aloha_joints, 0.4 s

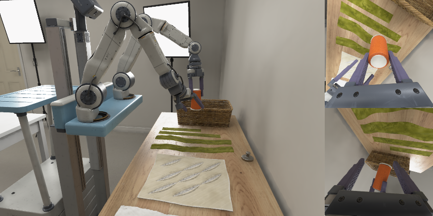R joints -15 21 131 -70 -32 13, 686 48 1085, 41 62 -67, -91 29 -29, 80. L joints 2 18 105 10 53 -65, 698 165 1126, 8 -13 -99, 85 53 0, 50. Torso joints 794. Camera 713 -944 1374, -18 94 -28, 98 18 -1
[0.028, 0.309, 1.840, 0.167, 0.918, -1.139, 0.63, -0.262, 0.362, 2.293, -1.217, -0.555, 0.228, 1.00, 0.794]

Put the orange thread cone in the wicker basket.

[0.181, 0.308, 1.833, 0.145, 0.898, -0.923, 0.50, -0.259, 0.283, 2.341, -1.031, -0.323, -0.062, 0.92, 0.794]
